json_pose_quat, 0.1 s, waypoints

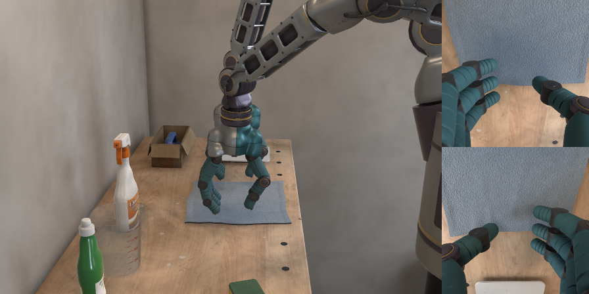R 244 -722 63, 5 1 -100, 74 -68 3, 65, tips 0 -48 231, 37 45 234, 0 45 234, -37 45 234. L 411 -546 65, 0 -6 -100, -74 68 -4, 65, tips 0 48 232, 37 -45 235, 0 -45 235, -37 -45 234. Camera 1315 472 699, -61 -72 -33, -76 65 0
{"right": {"position": [0.244, -0.722, 0.063], "rotation": [0.005, 0.915, 0.402, 0.027], "gripper": 0.065, "thumb": [0.000, -0.048, 0.231], "index": [0.037, 0.045, 0.234], "middle": [0.000, 0.045, 0.234], "ring": [-0.037, 0.045, 0.234]}, "left": {"position": [0.411, -0.546, 0.065], "rotation": [0.013, 0.401, -0.916, 0.025], "gripper": 0.065, "thumb": [0.000, 0.048, 0.232], "index": [0.037, -0.045, 0.235], "middle": [0.000, -0.045, 0.235], "ring": [-0.037, -0.045, 0.234]}}

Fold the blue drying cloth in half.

{"right": {"position": [0.244, -0.723, 0.033], "rotation": [0.005, 0.916, 0.400, 0.026], "index": [0.037, 0.044, 0.234]}, "left": {"position": [0.412, -0.544, 0.038], "rotation": [0.013, 0.401, -0.916, 0.026], "ring": [-0.037, -0.045, 0.235]}}
